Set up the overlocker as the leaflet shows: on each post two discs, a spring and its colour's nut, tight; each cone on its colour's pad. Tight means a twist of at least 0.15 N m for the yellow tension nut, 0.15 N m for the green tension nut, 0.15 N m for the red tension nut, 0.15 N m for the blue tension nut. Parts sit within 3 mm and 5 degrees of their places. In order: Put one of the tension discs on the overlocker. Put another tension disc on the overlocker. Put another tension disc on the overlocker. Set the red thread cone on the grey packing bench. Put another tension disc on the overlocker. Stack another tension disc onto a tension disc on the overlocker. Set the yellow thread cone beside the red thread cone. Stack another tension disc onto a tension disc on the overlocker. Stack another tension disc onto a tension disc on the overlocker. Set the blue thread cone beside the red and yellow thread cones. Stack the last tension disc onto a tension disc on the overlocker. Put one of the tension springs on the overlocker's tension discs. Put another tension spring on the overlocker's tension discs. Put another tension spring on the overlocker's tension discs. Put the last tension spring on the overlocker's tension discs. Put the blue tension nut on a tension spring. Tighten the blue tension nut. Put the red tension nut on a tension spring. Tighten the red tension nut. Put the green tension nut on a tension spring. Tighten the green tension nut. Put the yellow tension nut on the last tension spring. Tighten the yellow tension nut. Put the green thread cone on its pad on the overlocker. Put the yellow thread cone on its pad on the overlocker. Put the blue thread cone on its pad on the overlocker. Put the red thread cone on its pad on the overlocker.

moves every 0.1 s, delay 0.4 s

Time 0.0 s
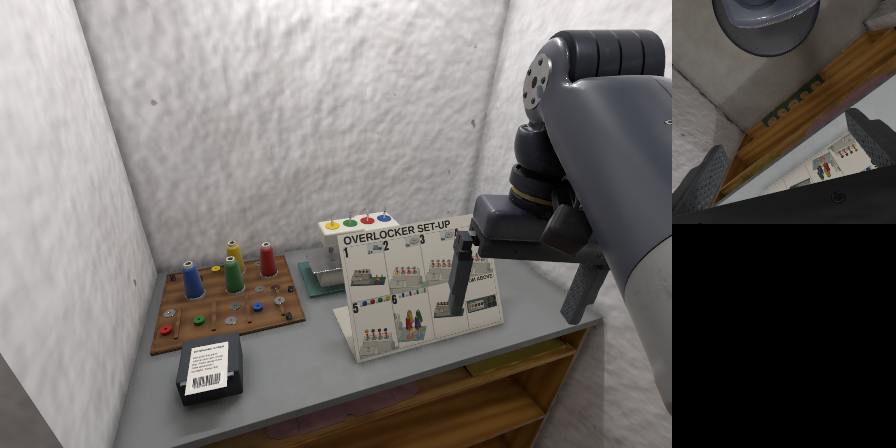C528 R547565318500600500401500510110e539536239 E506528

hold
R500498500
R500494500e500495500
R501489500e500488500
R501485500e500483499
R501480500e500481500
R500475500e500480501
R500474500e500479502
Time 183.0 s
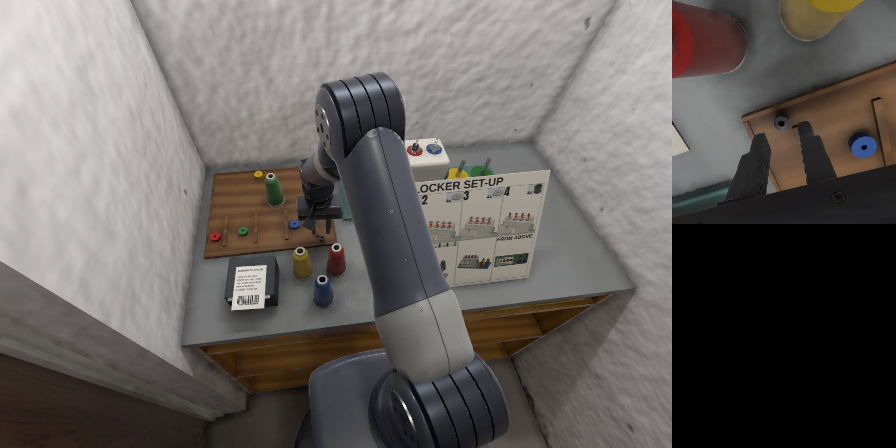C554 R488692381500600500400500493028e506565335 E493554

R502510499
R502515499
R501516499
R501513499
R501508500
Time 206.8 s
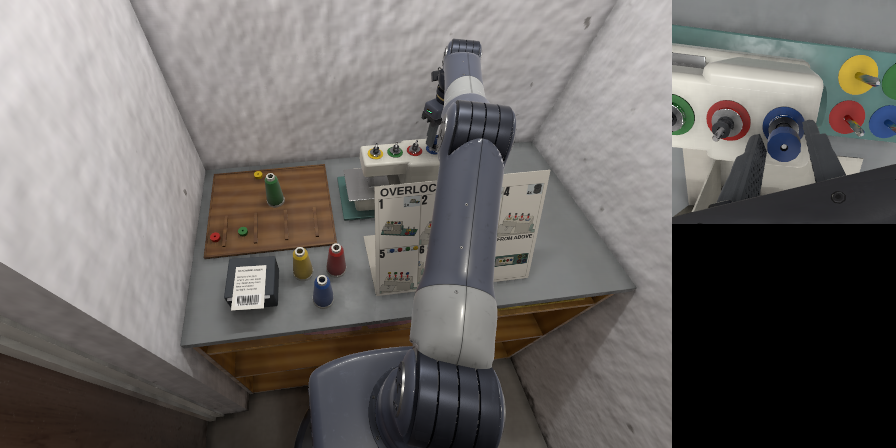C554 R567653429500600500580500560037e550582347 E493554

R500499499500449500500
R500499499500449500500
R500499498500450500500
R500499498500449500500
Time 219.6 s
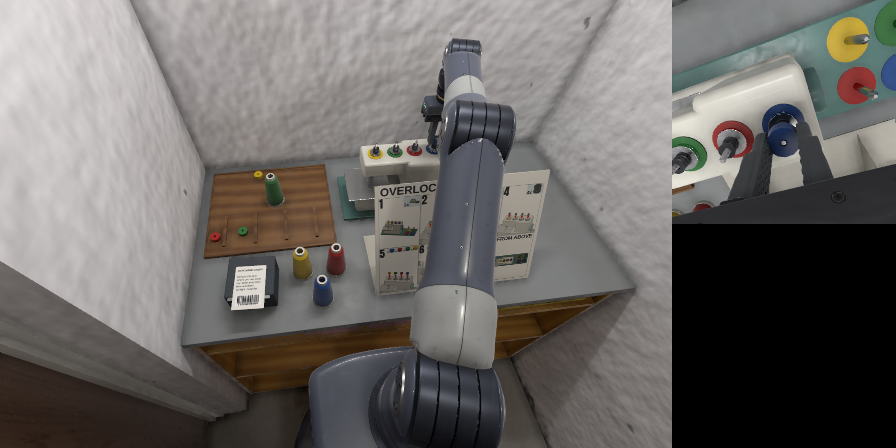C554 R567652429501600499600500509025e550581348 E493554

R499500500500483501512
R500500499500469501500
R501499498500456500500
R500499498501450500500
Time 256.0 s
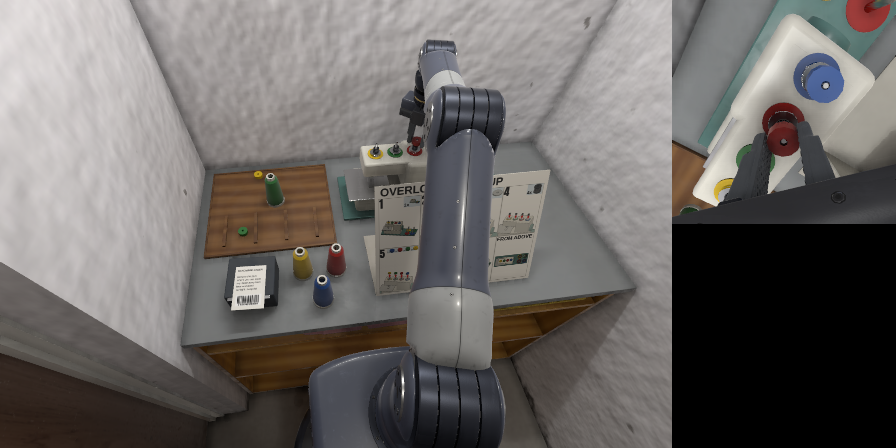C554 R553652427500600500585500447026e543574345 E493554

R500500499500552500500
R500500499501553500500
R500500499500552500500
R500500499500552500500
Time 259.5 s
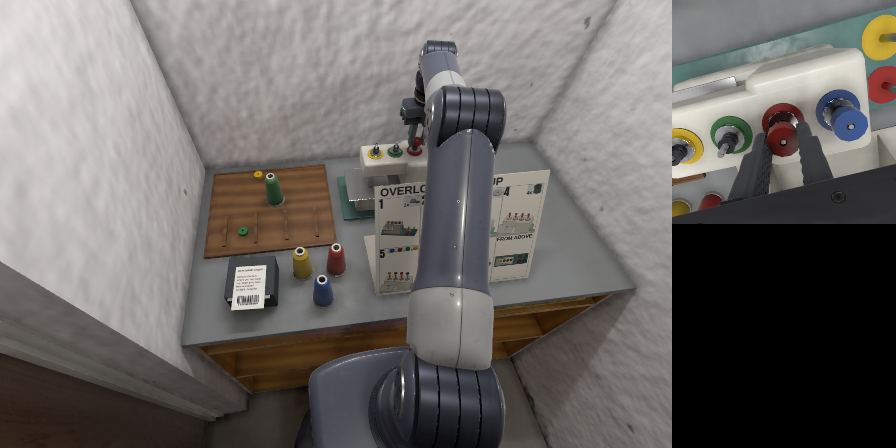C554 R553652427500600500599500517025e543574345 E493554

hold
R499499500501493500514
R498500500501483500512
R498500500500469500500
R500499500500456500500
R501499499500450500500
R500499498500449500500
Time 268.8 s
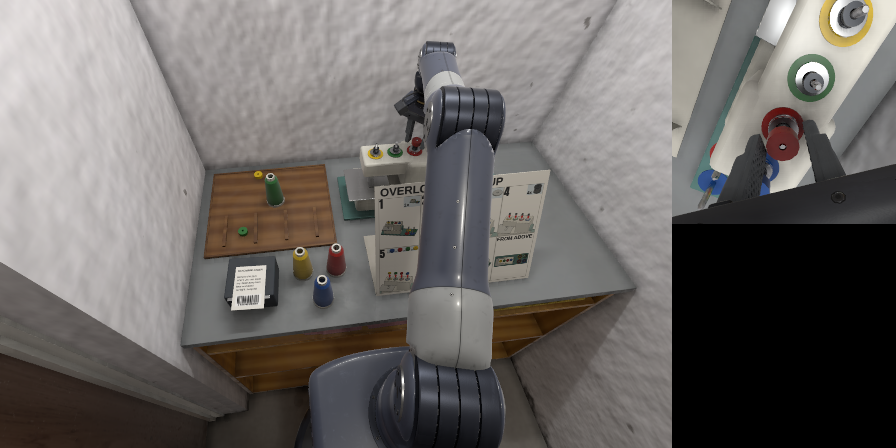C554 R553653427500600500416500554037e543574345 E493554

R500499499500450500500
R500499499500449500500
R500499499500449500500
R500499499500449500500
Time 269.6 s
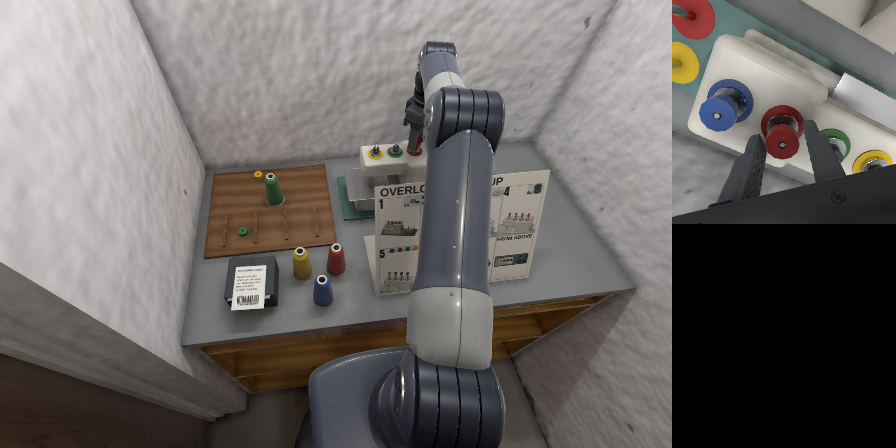C554 R553653427500600499445499417037e543575346 E493554

R500499499500449500500
R500498499501449500500
R500499499501453500477
R500499499500473500500
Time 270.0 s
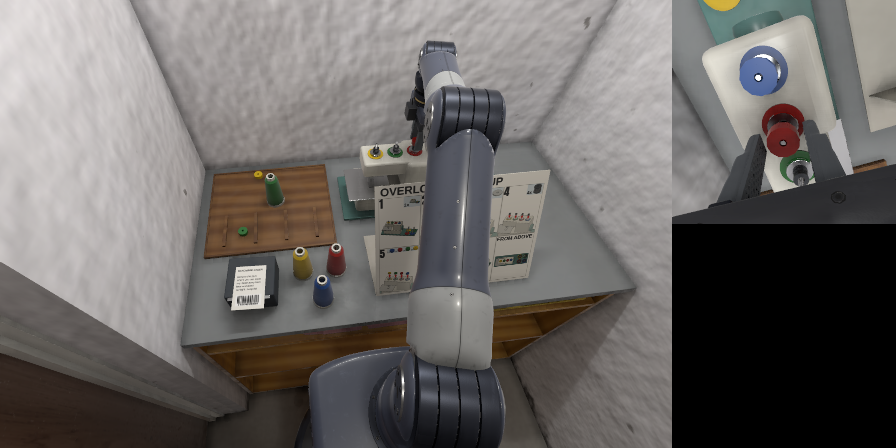C554 R553653427500600500519500402037e543575346 E493554

R500500499500497500500
R499500499500523500500
R499500499500543500500
R499500499500550500500
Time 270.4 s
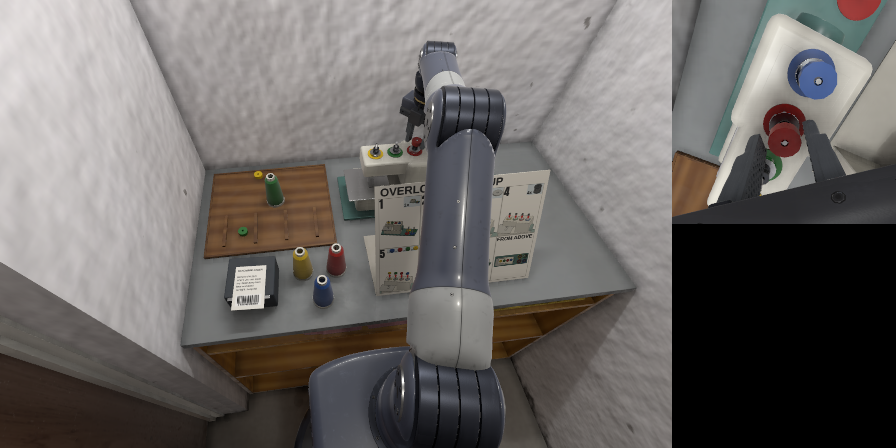C554 R553652427500600500581500442033e543574345 E493554

R499500499500552500500
R500501499500553500500
R500501499500552500500
R500501499500551500500
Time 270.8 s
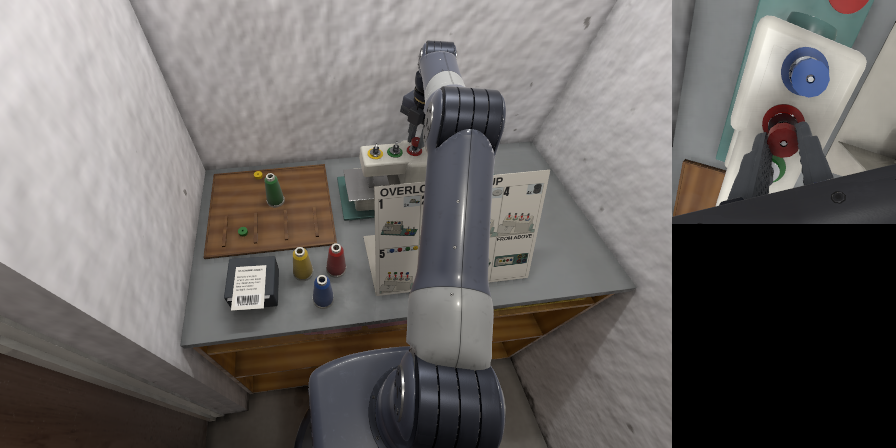C554 R553652427500600500563500422025e543574345 E493554

R500500499500551500500
R499501499500552500500
R499501498500552500500
R499501498500552500500
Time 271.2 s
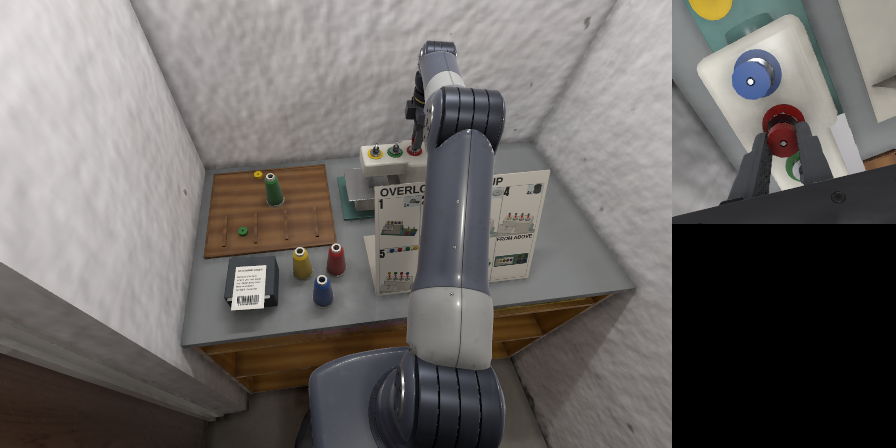C554 R553653428500600500479500402025e543575345 E493554

R499501498500552500500
R499501498500551500500
R499501498500552500500
R499501498500552500500
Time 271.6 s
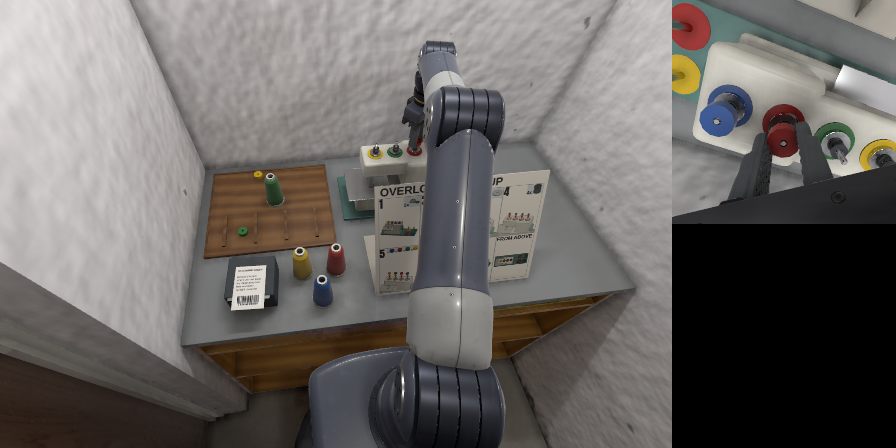C554 R553653427500600500416500446025e543575345 E493554

R499501498500552500500
R498501498500551500500
R498501498500551500500
R498501498500552500500
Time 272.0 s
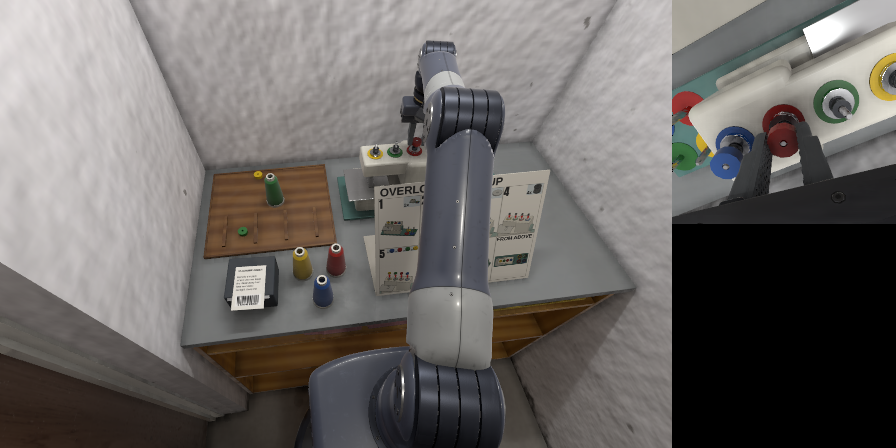C554 R553653428500600500401500512025e543575346 E493554

R498501498500552500500
R498501498500552500500
R498500499500551500500
R498500499500551500500
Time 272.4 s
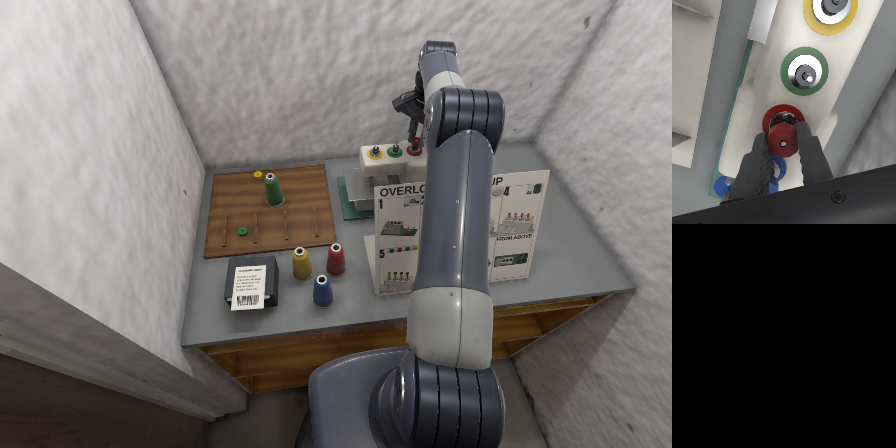C554 R553653428500600500439500579025e543575346 E493554

R498500499500552500500
R497500499500552500500
R497501499500552500500
R497501499500551501500
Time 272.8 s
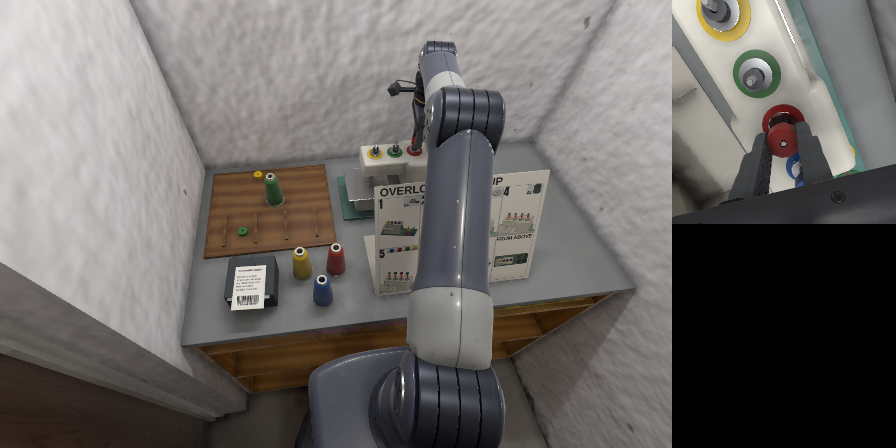C554 R553653428500600500513500599025e543575346 E493554

R497501499500548501500
R498501500500530500500
hold
hold
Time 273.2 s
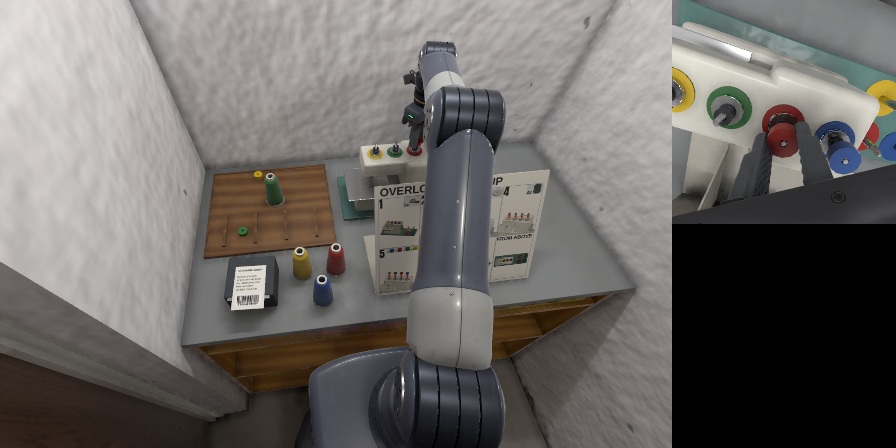C554 R553653427500600500580500561025e543575346 E493554

R498501500500500501500
hold
hold
R500499499500500500500
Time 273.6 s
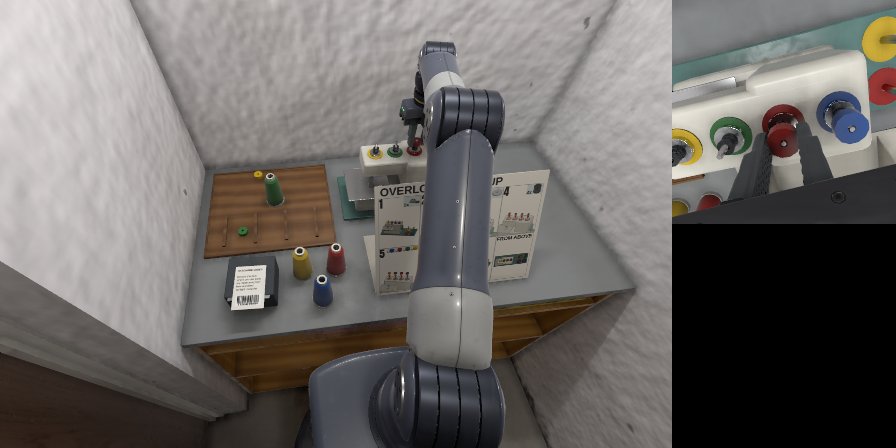C554 R553653428501600500598500518025e543575346 E493554

hold
hold
hold
R500499499500500500500
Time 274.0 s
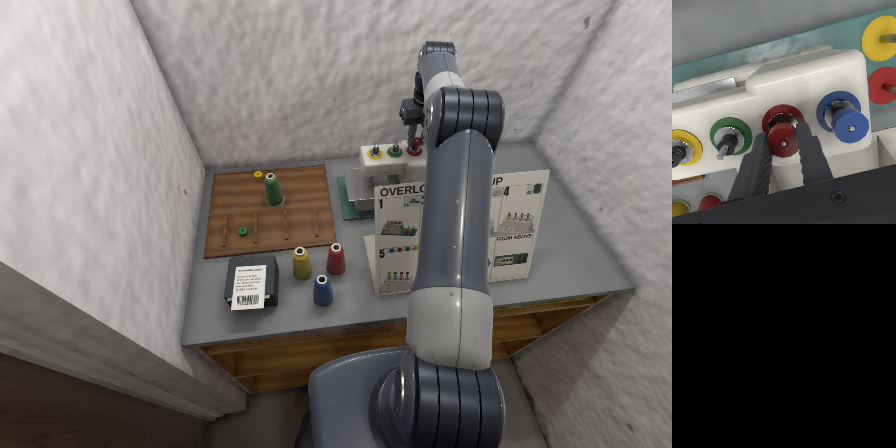C554 R553653427501600500598499517025e543575346 E493554

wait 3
R500499499500499500514
R499500499500492501512
R498501500500483501500
R499501499500470500500
R500500499500456500500
R501499499500450500500
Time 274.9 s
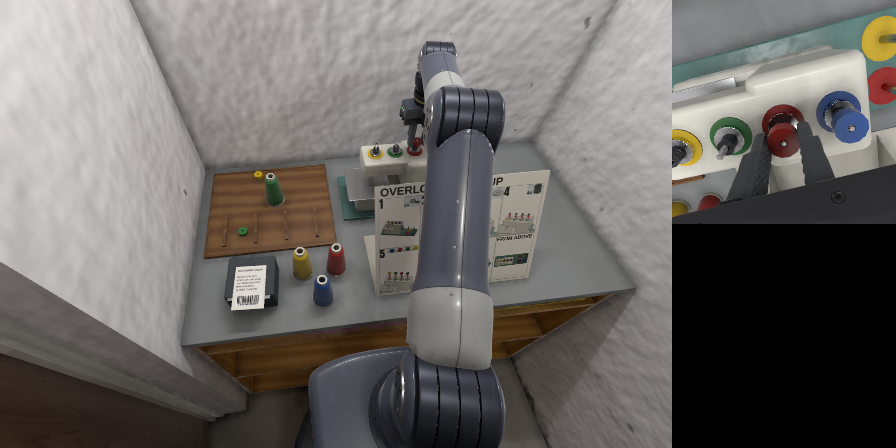C554 R553653427501600500598499519031e543575345 E493554

R500499499500450501500
R500499499500449501500
R500499499500449500500
R500499499501449500500
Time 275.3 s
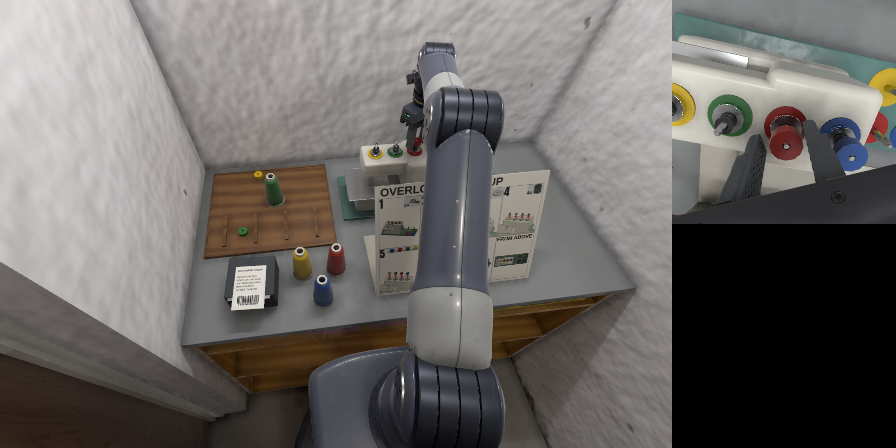C554 R553653427500600500575500566037e543575346 E493554

R500499499500449500500
R500499499500449500500
R500499499500449500500
R500498498500449500500
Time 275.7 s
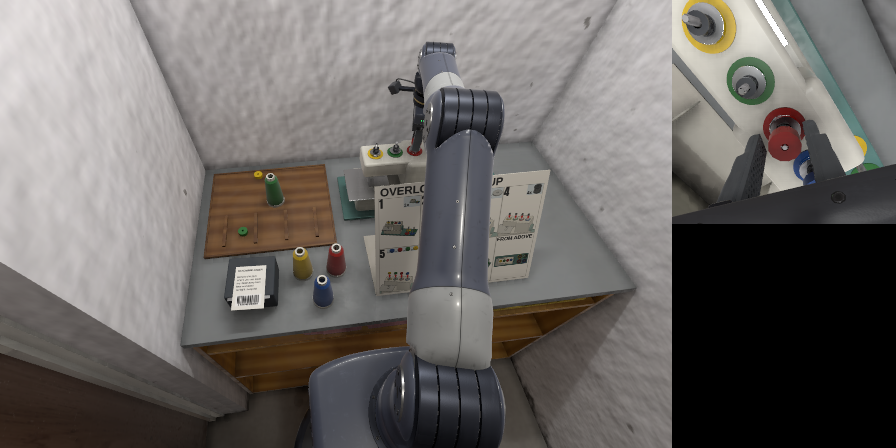C554 R553653427500600500507500600037e543575346 E493554

R500499498500449500500
R500500499500449500500
R501499499500448500500
R501499499500449500500
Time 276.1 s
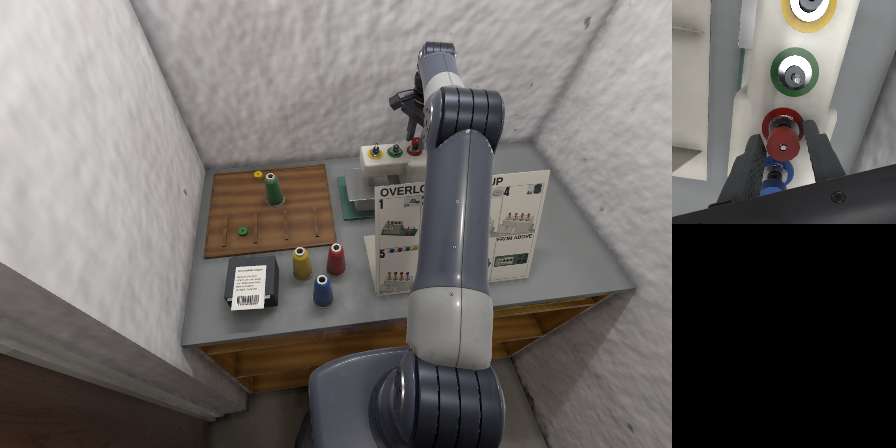C554 R553653427500600500429500570037e543575345 E493554

R500499499500450500500
R500500499500449500500
R500500499500449500500
R500500499500449500500
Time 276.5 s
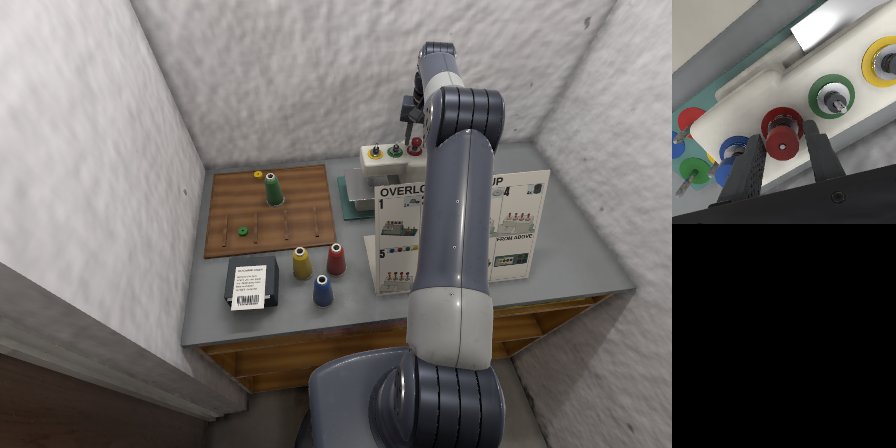C554 R553653427500600500400500509037e543575345 E493554

R500499499500449500500
R500499499500449500500
R500499499500449500500
R500499499500449500500
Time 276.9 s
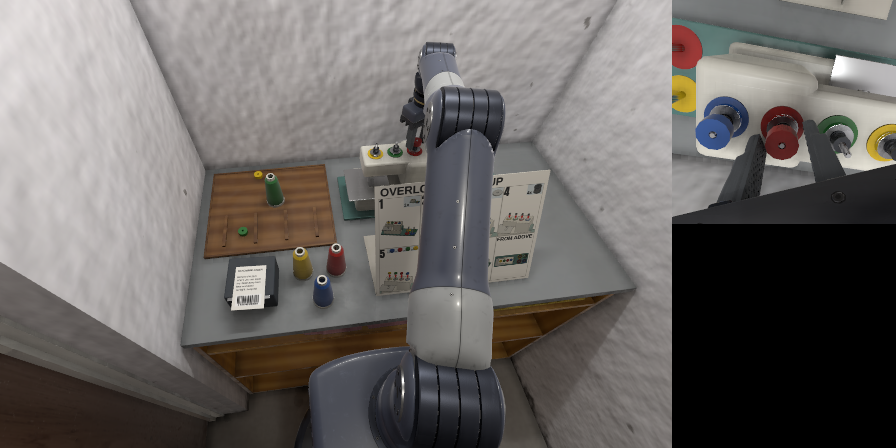C554 R553653427500600500429500429037e543575345 E493554

R500499499500453500477
R500499499500473500500
R500499499500497500500
R500499499501524500500
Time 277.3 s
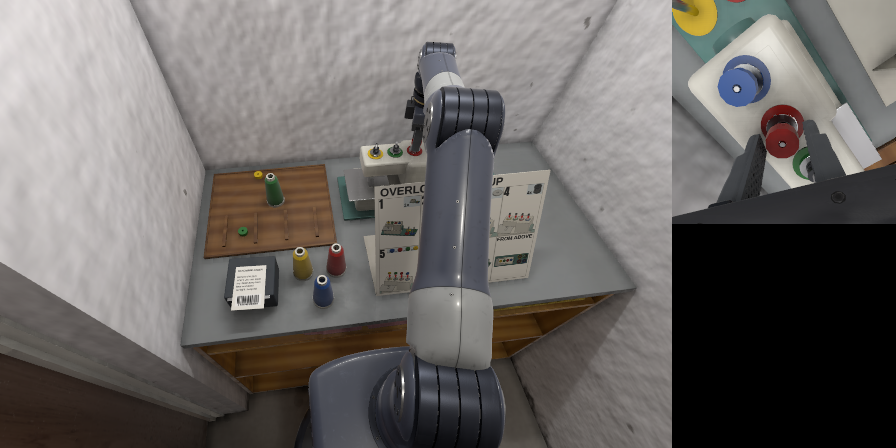C554 R553653427500600500490500401037e543575345 E493554

R500499499501543500500
R500499498500551500500
R500499498500553500500
R500499498500554500500
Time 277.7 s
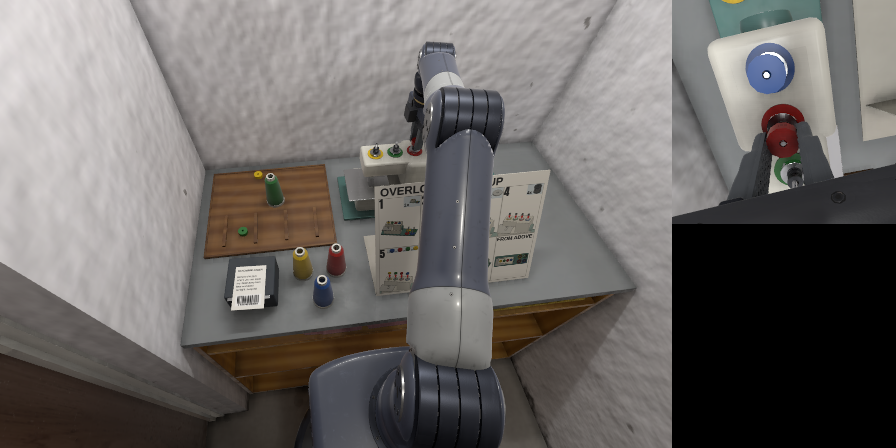C554 R553653427500600500516500401025e543575346 E493554

R500499498500553500500
R500499497500552500500
R500499497500552500500
R499499496500553500500
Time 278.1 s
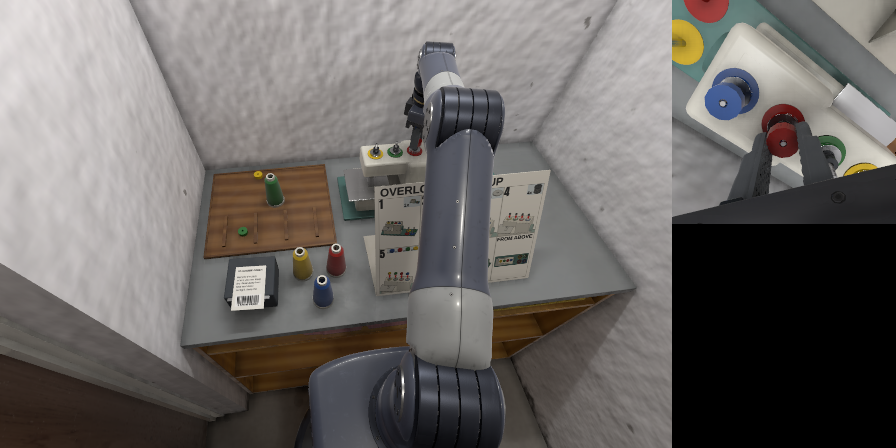C554 R553653427500600500443500418025e543575345 E493554

R499499496500553500500
R499499496500553500500
R498499496500554500500
R498499496499553500500
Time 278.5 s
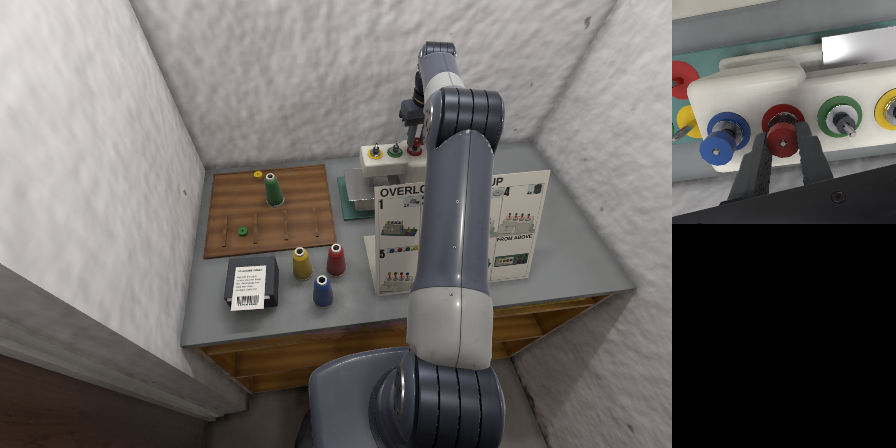C554 R553653427500600500401500483025e543575345 E493554

R498499497499553501500
R497499497499553501500
R497500497500550501500
R497500498500531501500
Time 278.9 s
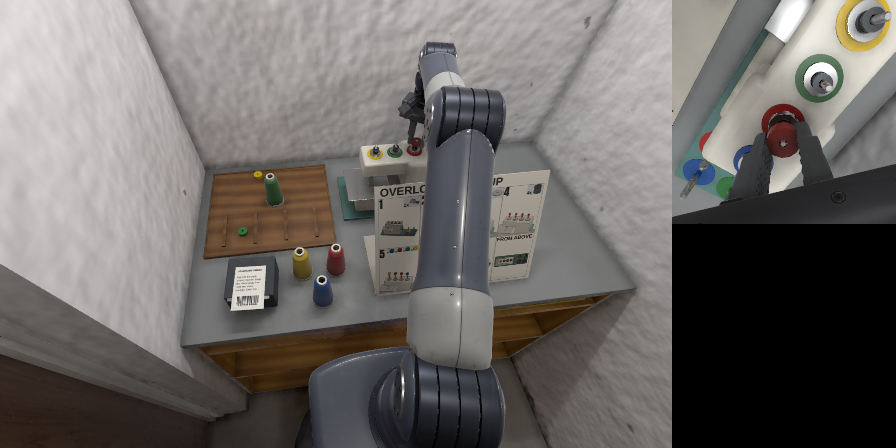C554 R553653427500600500419500559025e543574345 E493554

hold
hold
hold
R496499498500512501500
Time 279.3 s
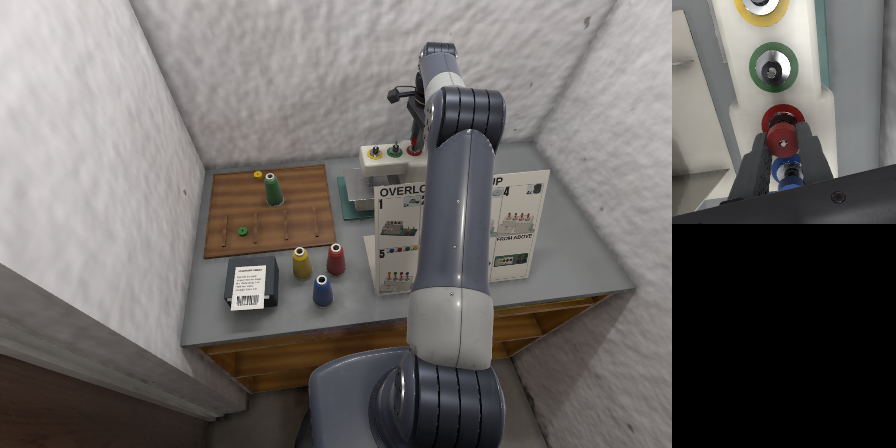C554 R553653427500600500479500598025e543575345 E493554

R496499498500521501500
R496499498500515501500
hold
hold
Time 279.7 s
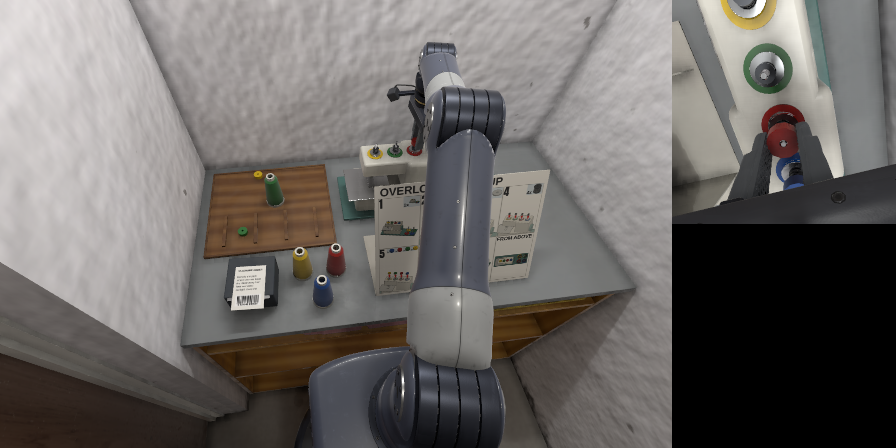C554 R553653427500600500485500599025e543575345 E493554

R499499499500500500500
hold
hold
R499499499
R500499499
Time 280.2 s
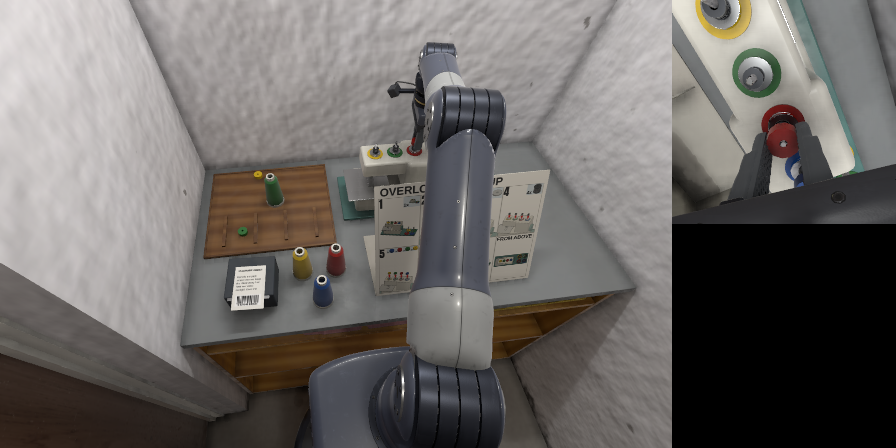C554 R553653427500600500502500600025e543574345 E493554

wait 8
R500499499500500500515
hold
hold
hold
hold
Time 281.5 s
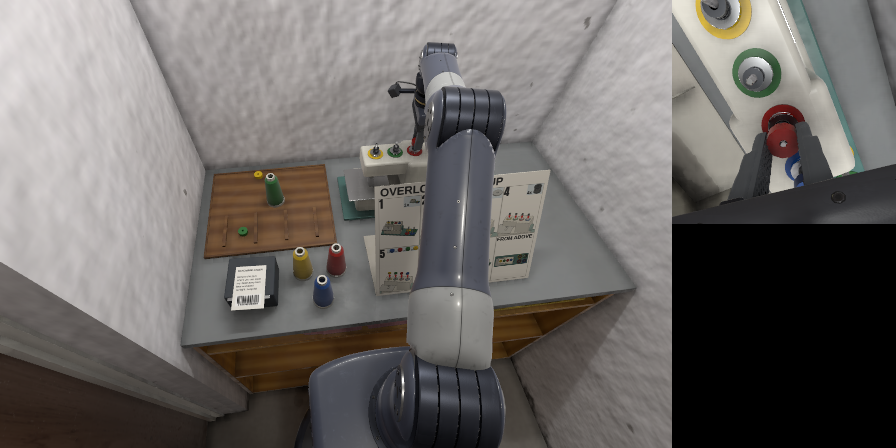C554 R553653427500600500502500600025e543575345 E493554

hold
hold
hold
R500499499500501501500
R500498499500502501500
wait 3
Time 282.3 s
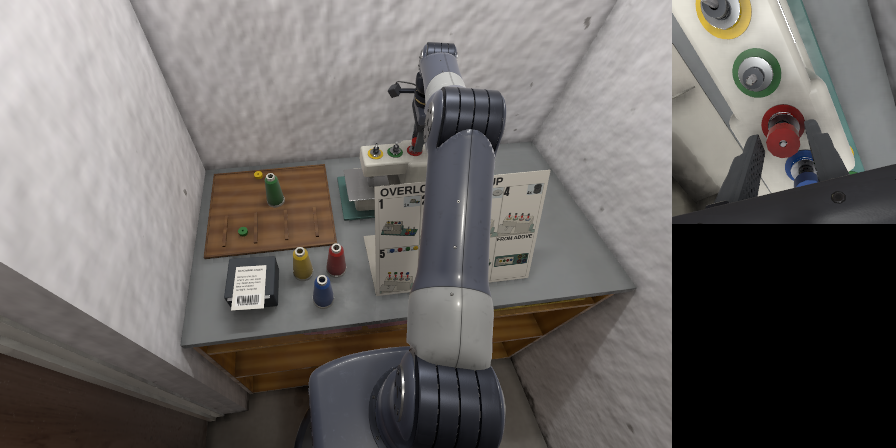C554 R553653427500600500502500600040e543575345 E493554

R498490498
R494481497500499500500
R482476494500496500500
R469476491500492500500
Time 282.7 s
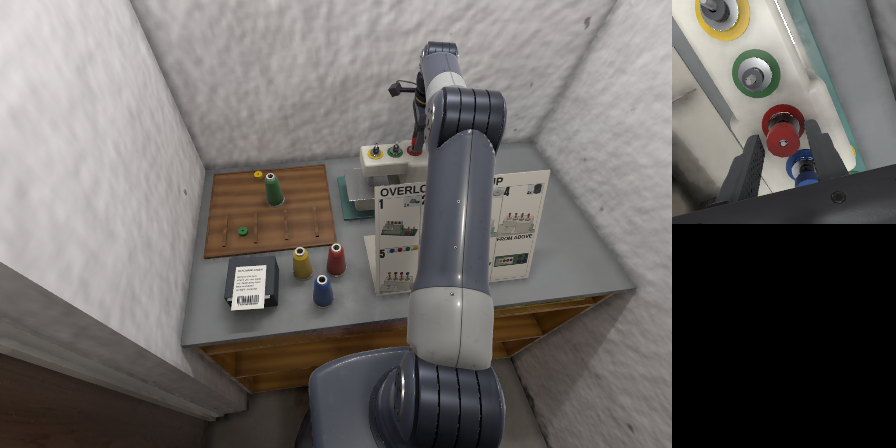C554 R553653427499600500504500600040e544575345 E493554

R460484487500487500500
R457494484500484500500
R456501483500482500500
R457504483500482500500
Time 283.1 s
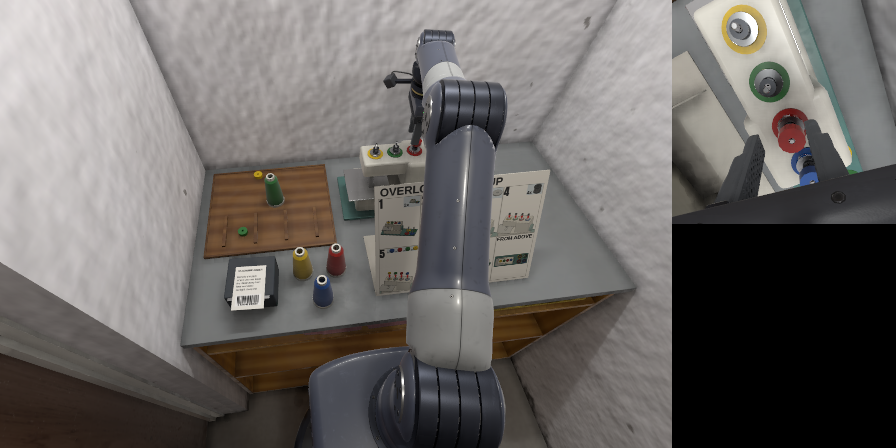C554 R548645426499600500499500600040e541571344 E493554

R457505484500482500500
R458506485500482500500
R458507485499482500500
R458508485500482500500
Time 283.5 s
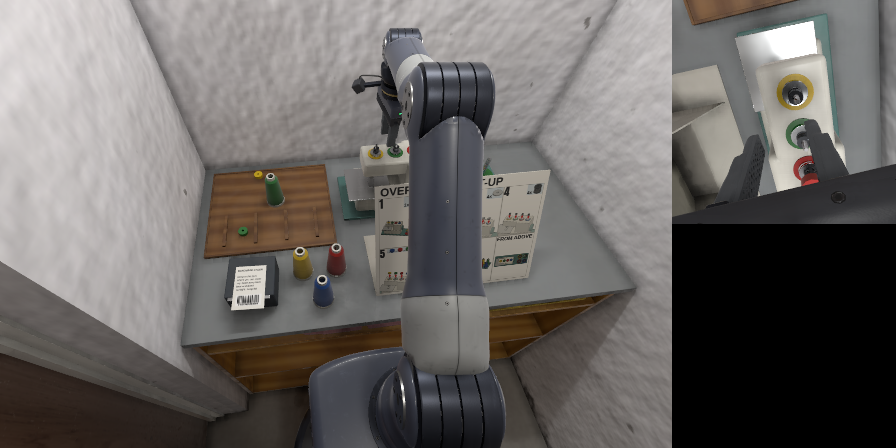C554 R529643419500600500474500597040e533562338 E493554

R458510486500482501500
R459511486500482501500
R459513486500482500500
R459513485500482500500
